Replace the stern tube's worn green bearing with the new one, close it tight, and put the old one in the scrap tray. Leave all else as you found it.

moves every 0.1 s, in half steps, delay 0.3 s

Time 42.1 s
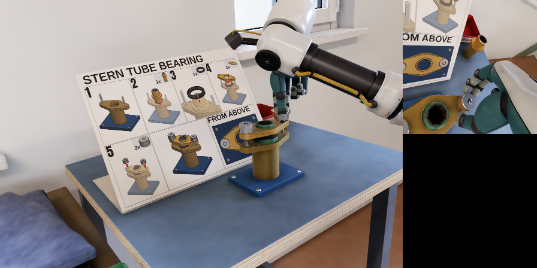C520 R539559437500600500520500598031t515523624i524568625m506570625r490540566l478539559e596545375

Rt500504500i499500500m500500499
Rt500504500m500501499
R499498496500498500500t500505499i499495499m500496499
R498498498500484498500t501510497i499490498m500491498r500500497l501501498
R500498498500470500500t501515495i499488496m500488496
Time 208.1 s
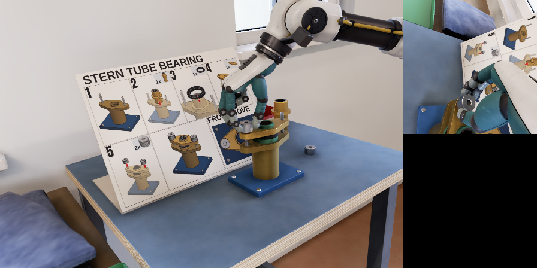C520 R518559422501600500401501486019t516528624i524562626m506563625r490543556l478542551e619524419

R498496500500460500500
R498498502500460500500
R498498500500460500500
R498496500500460500500
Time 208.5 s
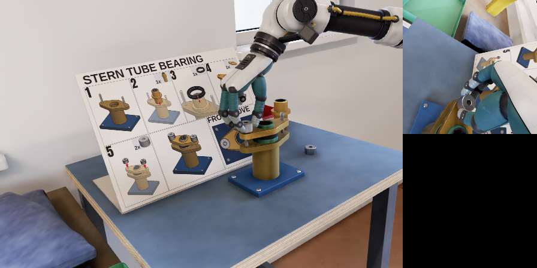C520 R518559422501600500409501458019t515528624i524562626m506564625r490543556l478542551e618519424

R498496502500460500500
R498498502500460500500
R498498500500460500500
R498498500500460498500
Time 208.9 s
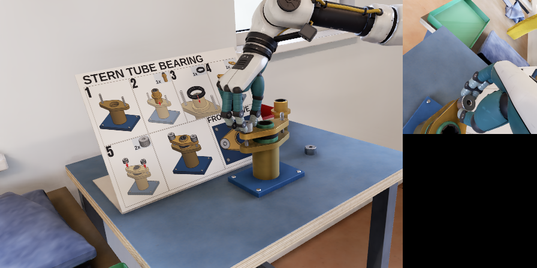C520 R518559422500600500425500433019t516528624i524562626m506563625r490543556l478542551e612519426

R498498500500460498500
R498498500500460500500
R498498500500460500500
R498498500502460500500
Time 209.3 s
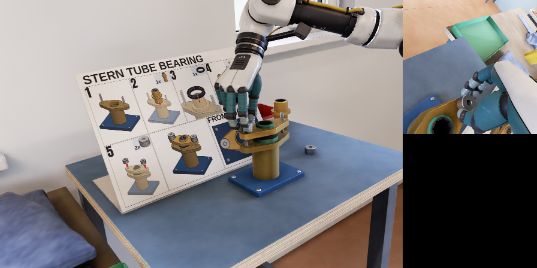C520 R518559422500600500444500417019t516528624i524562626m506563625r490543556l478542551e604520424

R498498500502460498500t499516495m500494498
R498498502500462498500
R496498501500476498500
R496498499500490500500
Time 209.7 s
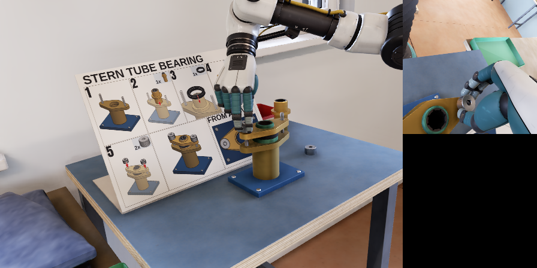C520 R518559422500600500474500403019t516528624i524562626m506563625r490543556l478542551e595522421

hold
R498498500
Rt499512496i498492497m500495498
Rt499504499i499497499m500498499
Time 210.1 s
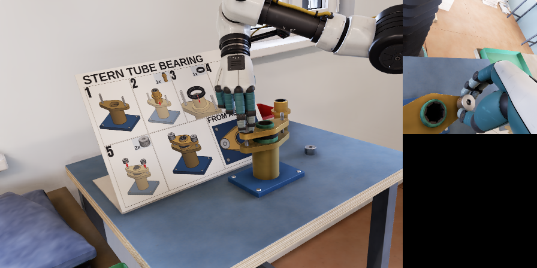C520 R518559422500600500489500401019t516529624i524562626m506564625r490543556l478542551e589523418

Rt500499500i500501500m500501500
Rt500497500i500503500m500503500
Rt500495500i500505500m500505500
Rt499490500i500513499m500510500r500498504l500499504
Rt499494500i499510499m500507500r500499504l500499503
Ri499505500r500498507l501498505
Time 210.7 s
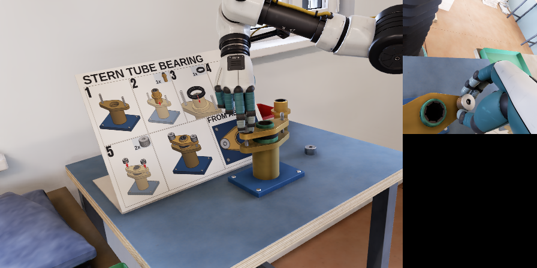C520 R517559423500600500489500401025t516526624i524566626m506566625r490543556l478542551e588523418

Rl500500503
Ri500499500r500499505l500500503
Rr500500502l500500502
Ri500499500r500500502
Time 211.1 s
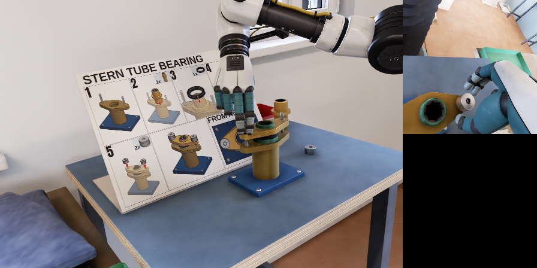C520 R517559423500600500489500401041t515519624i523576626m506574625r490541562l479540555e588523418

Rl500500501
R500496498502502500500l500500501
R500496498502516500500
R500496498500532500500
R502498498500540500500
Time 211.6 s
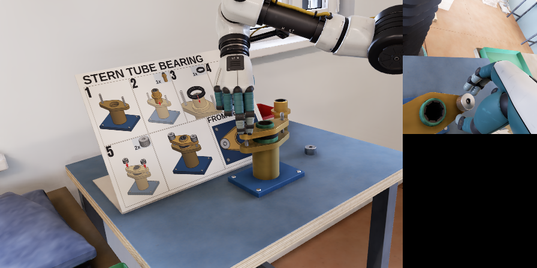C520 R517559423500600500489500401040t515519624i523574626m506574625r490540566l478540558e588523418

R503498496500540500500l501499501
R503496496500540500500
R500496498500540500500
R500496498500540502500
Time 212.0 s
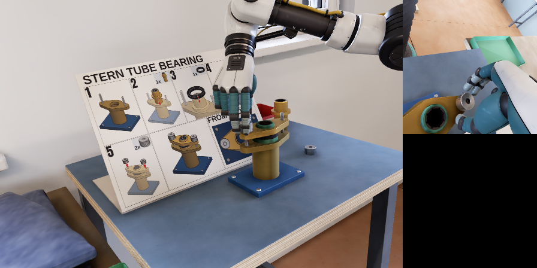C520 R517559423501600501467501406040t515519624i523574626m506574625r490540566l478540559e594522420

R500496498500540502500
R500498498500540500500
R501498496500540500500
R501498496500540500500
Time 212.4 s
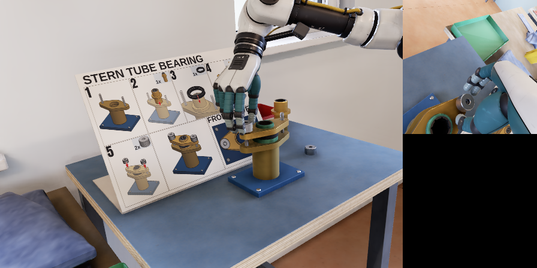C520 R517559423501600500441501419040t515519624i523574626m506574625r490540566l479539560e604521424

R500498498500540500500
R500498498500540500500
R500498498502540500500
R498498498502540500500
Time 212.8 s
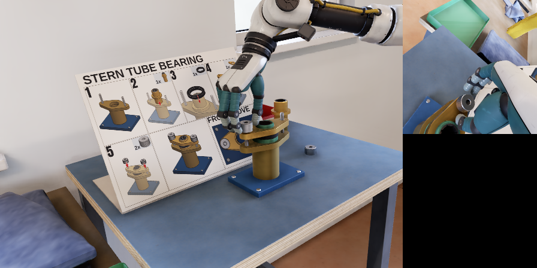C520 R517559423501600500420501439040t515519624i523574626m506574625r490540566l479539560e612519426

R498498498500540500500
R500498498500540500500
R500498498500540500500
R499496496502542500500
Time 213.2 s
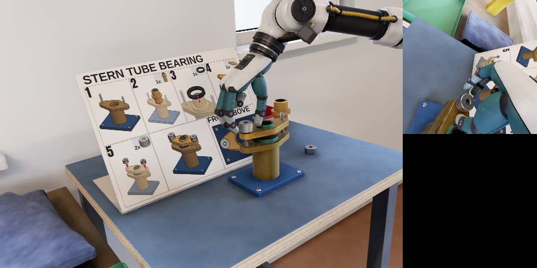C520 R517559423501600500408501462040t515519624i523574626m506574625r490540566l479539560e617519424

R499498496502540500500
R501498496500540500500
R500498498500540500500
R498498498500540500500
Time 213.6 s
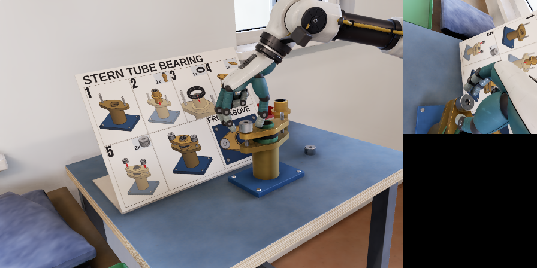C520 R517559423500600499400500494040t515519624i523574626m506574625r490540566l479539560e619524419

R498498498500540498500
R498498498502540498500
R498498498502540500500
R499498496500540500500
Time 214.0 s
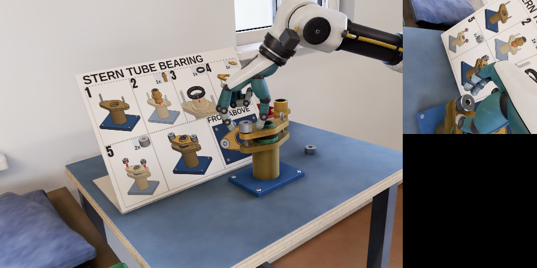C520 R518559423500600499403500523040t515519624i523574626m506574625r490540566l479539560e618532410

R500498498500540498500
R500496498502540498500
R500498498502540498500
R498498498500540500500
